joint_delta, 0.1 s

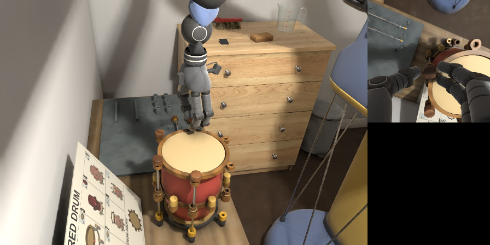R joints 115 22 -117 111 -65 15 71, 698 -34 275, 0 1 -100, -27 96 1, 32, tips 0 -28 177, 15 26 178, -15 26 178. Torso joints 738. Base. Camera 889 672 782, -19 -79 -58, -98 21 3

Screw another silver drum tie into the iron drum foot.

R517492475498525512258499t500500500i500500500m500500500 B500500500
